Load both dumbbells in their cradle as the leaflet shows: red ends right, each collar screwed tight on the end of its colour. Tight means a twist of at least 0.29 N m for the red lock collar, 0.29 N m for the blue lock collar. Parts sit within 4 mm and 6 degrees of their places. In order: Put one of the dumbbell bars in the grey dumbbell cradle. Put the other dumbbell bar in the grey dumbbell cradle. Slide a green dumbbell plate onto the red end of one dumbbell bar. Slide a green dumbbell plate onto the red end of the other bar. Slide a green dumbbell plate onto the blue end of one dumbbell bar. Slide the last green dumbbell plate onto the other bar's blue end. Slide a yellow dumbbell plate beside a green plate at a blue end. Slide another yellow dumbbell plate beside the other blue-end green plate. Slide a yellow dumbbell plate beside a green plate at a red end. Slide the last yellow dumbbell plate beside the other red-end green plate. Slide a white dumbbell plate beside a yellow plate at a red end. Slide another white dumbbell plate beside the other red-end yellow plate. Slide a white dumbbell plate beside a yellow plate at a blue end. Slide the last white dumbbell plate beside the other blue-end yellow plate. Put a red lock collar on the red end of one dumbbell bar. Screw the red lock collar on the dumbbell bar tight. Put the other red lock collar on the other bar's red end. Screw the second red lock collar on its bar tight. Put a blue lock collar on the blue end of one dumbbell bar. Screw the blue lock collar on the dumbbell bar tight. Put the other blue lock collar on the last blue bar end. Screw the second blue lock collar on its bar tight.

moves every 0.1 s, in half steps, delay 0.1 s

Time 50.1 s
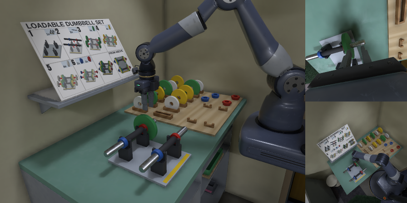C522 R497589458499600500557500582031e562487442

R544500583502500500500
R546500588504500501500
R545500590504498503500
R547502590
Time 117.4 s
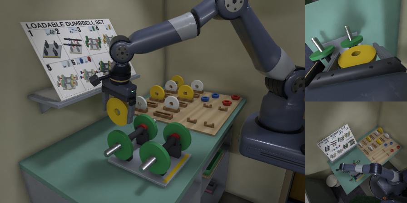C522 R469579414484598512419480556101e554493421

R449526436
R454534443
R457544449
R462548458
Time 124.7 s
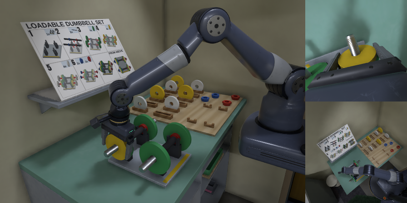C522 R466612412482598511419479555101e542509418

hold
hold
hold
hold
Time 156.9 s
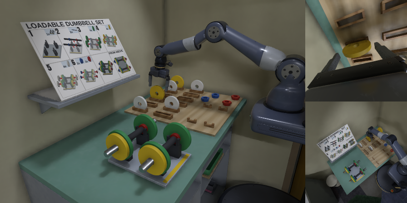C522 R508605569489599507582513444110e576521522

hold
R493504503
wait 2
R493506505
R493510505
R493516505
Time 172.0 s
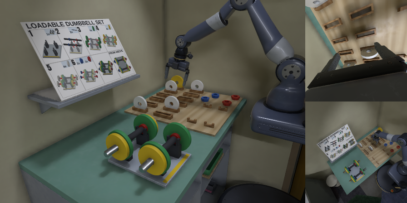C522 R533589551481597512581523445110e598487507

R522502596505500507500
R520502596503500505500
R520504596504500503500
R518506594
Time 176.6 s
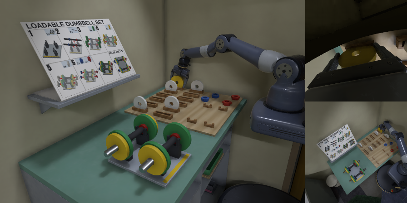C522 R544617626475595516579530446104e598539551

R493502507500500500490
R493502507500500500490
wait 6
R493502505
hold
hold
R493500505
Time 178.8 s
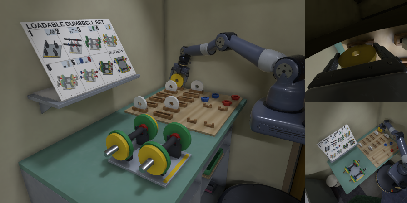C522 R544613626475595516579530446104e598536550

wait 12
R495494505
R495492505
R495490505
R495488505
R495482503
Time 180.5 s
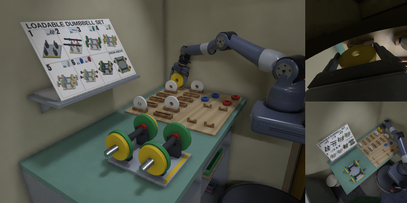C522 R544612626475595516579530446104e598536550

R496478501
R498472498
R503466494
R506460489
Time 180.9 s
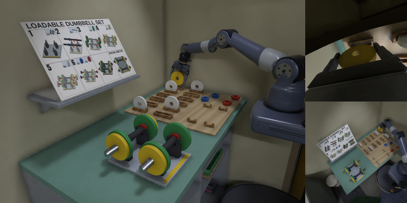C522 R544609625475595516579530446104e599532549

R506458485
R509454481
R511454479
R512456475
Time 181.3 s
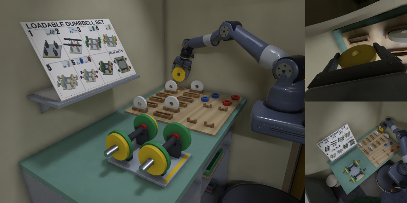C522 R547599621475595516579530446104e601521546

R513460470
R514466462
R515472456
R516478450
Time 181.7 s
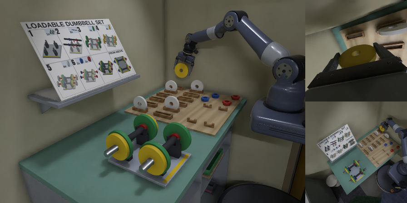C522 R550592615475595516579530446104e604509540

R514484444
R513492437
R514498433
R514500431
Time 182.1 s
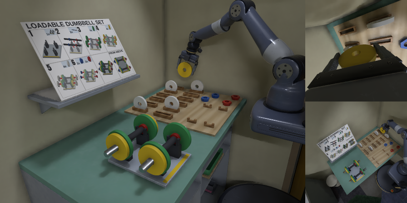C522 R555588602475595516579530446104e608497532

R512502431
R513502429
R513502429
R511500429
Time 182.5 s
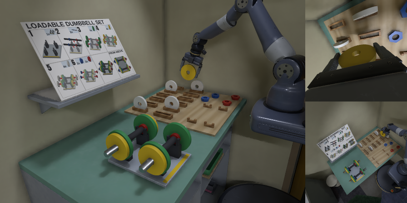C522 R558589586475595516579530446104e610488523

R511502429498500498500
R507504426499500496500
R503506426499500496500
R498506429496500497500
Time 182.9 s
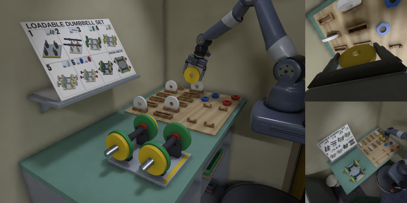C522 R561590570476596516579529446104e613482514

R496506429495500495500
R493508426495500493500
R489508424495500493500
R489508426495500495500
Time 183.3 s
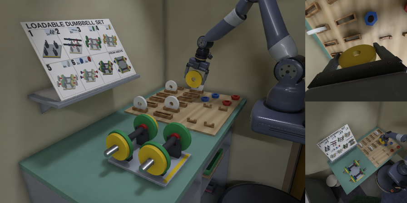C522 R561592554480597514580525445104e613478507

R491506426495500495500
R491506426495500493500
R489506426495500493500
R489508426495500493500
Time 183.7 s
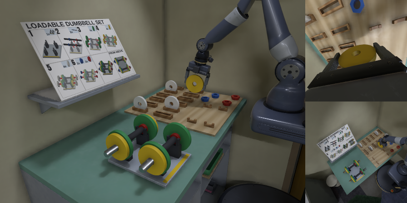C522 R560594538484598510581519444104e611477500

R489508426495500495500
R491508426495500495500
R491508426495500493500
R491508426495500493500
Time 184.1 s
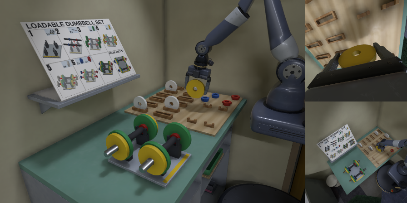C522 R558596522488599507582514444104e609476494

R489508426495500493500
R491506426495500495500
R491508426495500495500
R489508426495500495500
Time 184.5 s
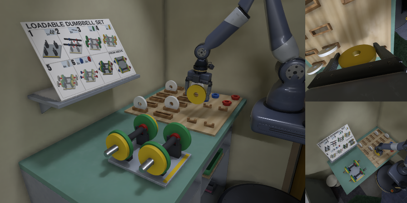C522 R557598505493600504582508443104e607476488

R486508429495500493500
R486508431495500495500
R484510433496500497500
R481512437496500497500
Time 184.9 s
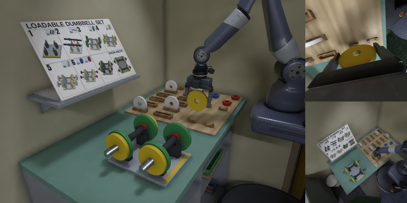C522 R555600489497600501582503443104e603477482

R479514440
R476514446
R474516446498500500500
R471516447
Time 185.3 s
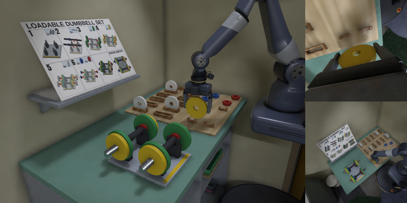C522 R551604476499600500582501443104e598479477

R471516447
R472516445
R473516448
R475512452
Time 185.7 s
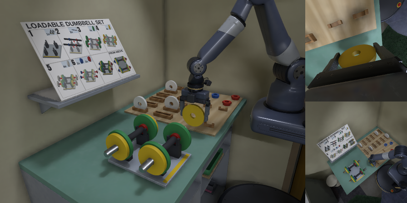C522 R545608464499600499582500443104e592483471

R476510458
R477508462
R479506466
R482504469
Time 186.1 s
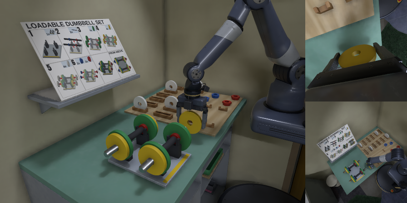C522 R541611454499600499582501443104e588487465

R483502475
R485500482
R488498488
R489498490
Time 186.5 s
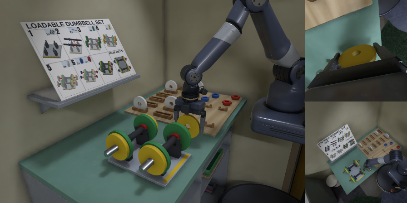C522 R537612448499600499582501443104e586489462

R491498491
hold
R496496497
hold
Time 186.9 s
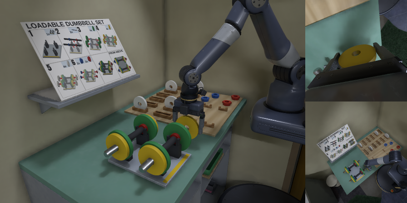C522 R536612446499600499582501443104e585490461

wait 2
R496498501
R496500499500500498500
R494500497
R493500495
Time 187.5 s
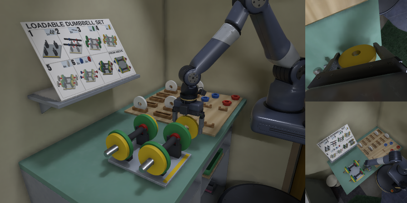C522 R536612446499600499582500443104e585490461

R491498495502498500500
R491498495
R493498493500500500500
R493498493
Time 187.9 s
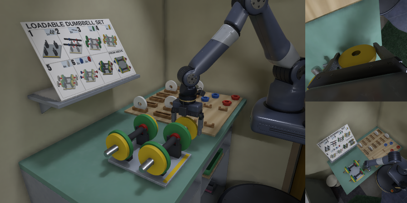C522 R535612445500600501583501444104e584491460

R489498490
R489498490
R491500491
R491500491
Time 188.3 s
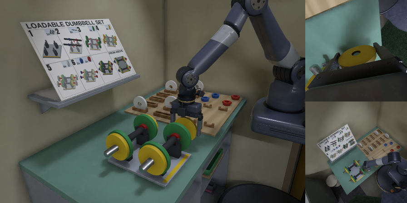C522 R534612443500600500583500444104e584492459

R491500491
R491500493
R491500493
R491500493
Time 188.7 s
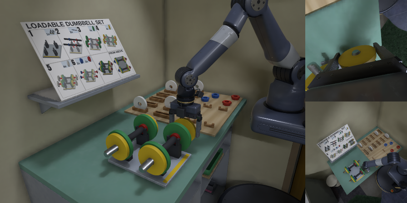C522 R532612441500600500583500443104e583493458

R491500493
R491500491
R491500491
R491500491
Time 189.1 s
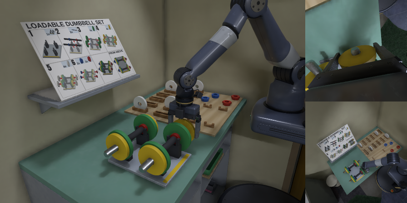C522 R531612439500600500583500443104e583494457

R498498502
hold
hold
hold
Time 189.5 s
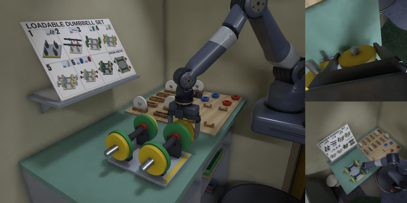C522 R531612438500600500583500443104e583494457

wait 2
R498500502
hold
R496500499502500498500
R494500497505500497500
R493500495505500497500
R491500495
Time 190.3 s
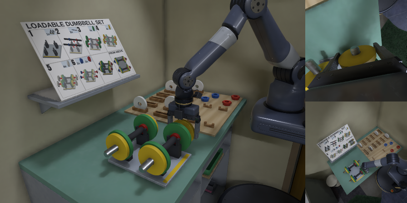C522 R530612438501600502582500443104e582494456

R491500493502500498500
R491500491
R491500493
R491500493
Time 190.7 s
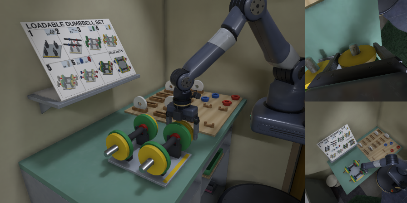C522 R529612436502600504582500443104e581496455

R489500490
R489500490
R491500493
R491500493
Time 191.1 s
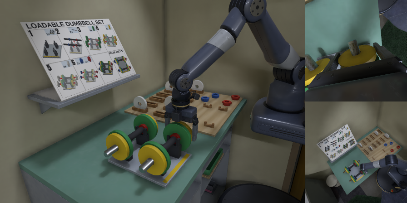C522 R528612434502600504583500444104e580497454

R489500492
R489500492
R491500493
R491500493
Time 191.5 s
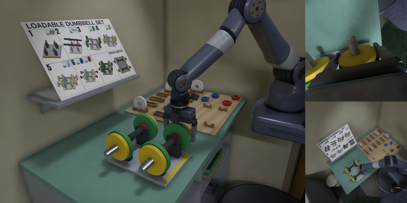C522 R526612432503600504583500444104e580498453

R493500495
R498498502
hold
hold
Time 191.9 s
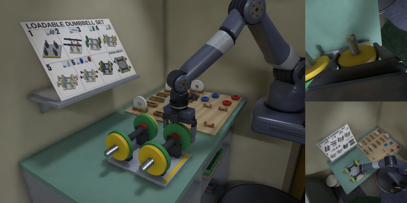C522 R526612432503600504583500444104e580498452

hold
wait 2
R496504501500500500514
hold
hold
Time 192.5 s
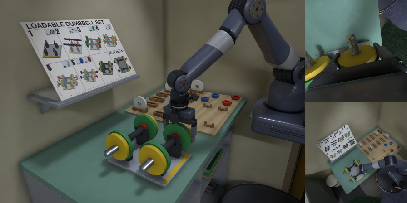C522 R526612432502600504583500444104e580498452

R500504502
hold
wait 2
R499502504
R501502506
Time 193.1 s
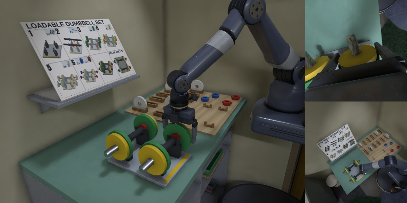C522 R526612432502600504583500444110e580498452

R502500510
R506498515
R511494522
R514488530
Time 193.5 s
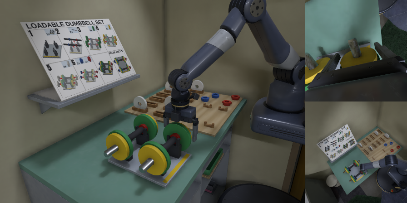C522 R528611434502600504583500444110e580497453

R516480541
R517472549
R518466557
R519460565
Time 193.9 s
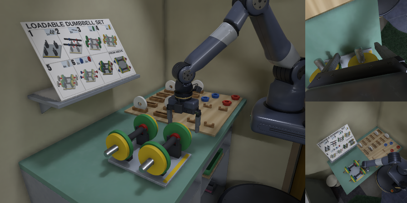C522 R532606443502600504583501444110e584492458

R518456571
R517458573
R515466577500500500500
R510474582502500502500
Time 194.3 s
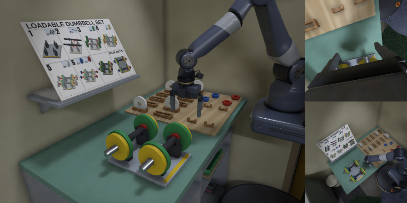C522 R536596459502600504583501444110e592484467

R507482590502500502500
R506490596502500502500
R503496600501500504500
R499500603503500505497
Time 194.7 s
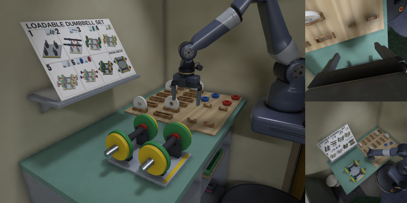C522 R538592479499600504583503444110e597480476

R498504605503500505500
R497504605501500504500
R499504603501500504500
R497504605503500505500
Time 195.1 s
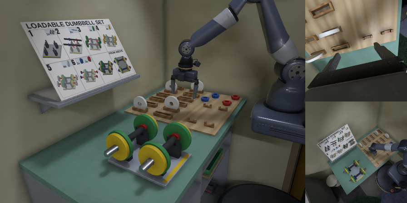C522 R538592501496600505582506444107e598480485

R497504603503500505500
R497504605503500505497
R498502605503500505500
R499502603503500505500
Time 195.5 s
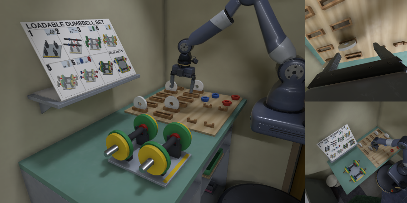C522 R539593524492599507582510444104e598482495

R497502603501500504500
R497504603501500504500
R497504605503500505500
R495504600503500505503
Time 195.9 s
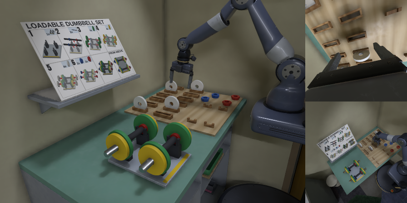C522 R539593546489599507582514444104e598486506

R494504596
R492504596500500500495
R488504593
R486504591
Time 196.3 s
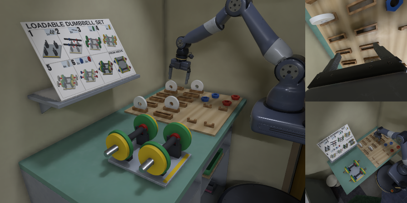C522 R539593565487599508582515444103e596493516

R487504589
R489504589
R489504589502500502500
R489504587
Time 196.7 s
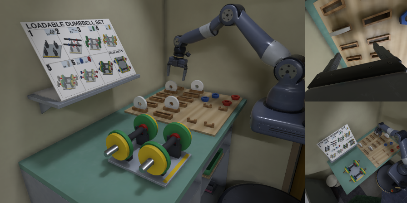C522 R537593586487599508582515444102e594503527

R488510579
R488516569
R488524555
R486530540
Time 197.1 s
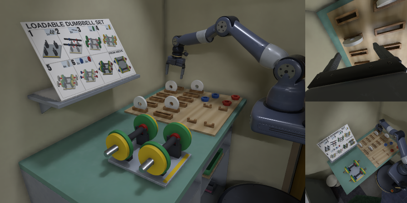C522 R536595602486599508582516444102e592516537

R486536526
R487538516
R488534510
R489528508
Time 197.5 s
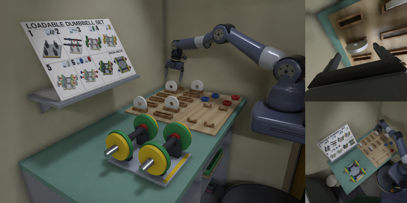C522 R534603606486599508582516444102e591525541

R489522506
R491514505
hold
R493504505
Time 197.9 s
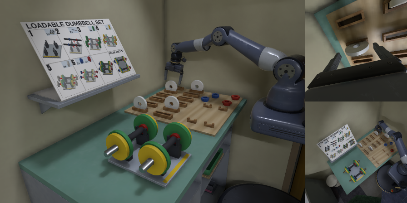C522 R534606606486599508582516444102e590528541

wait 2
R493506505
R491510505
R491514505
R491518505
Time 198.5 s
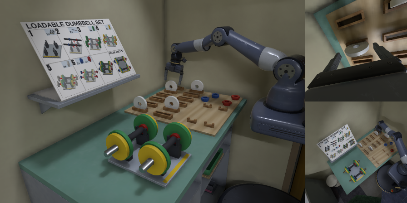C522 R534607606486599508582516444102e590529541

R489522506
R489524506
R489524506
R491526507
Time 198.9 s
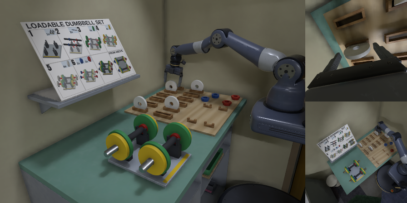C522 R533611606486599508582516444102e589532542

R489526506
R489526508
R491522509
R491520509
